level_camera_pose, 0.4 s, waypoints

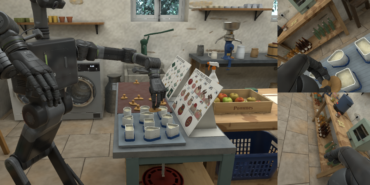R -278 225 628, 0 100 0, 89 0 -45, 96, tips 15 -12 123, 21 106 124, 4 106 125, -13 107 122, -28 104 102. L 82 438 1111, -1 100 -1, -22 1 97, 9, tips 15 -35 124, 24 -59 125, 5 -59 125, -10 -42 56, -22 -42 51. Base. Camera 587, 0 32 95, 100 0 0
R430556407500600500589500455096t500500500i500500500m500500500r500500500l500500500 L520610528499600499478501597009t500500500i500500500m500500500r500500500l500500500 B500500500

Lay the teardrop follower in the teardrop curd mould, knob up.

R431556407 L517612504499600499479501598000t501488497i498507497m501505498r500499499
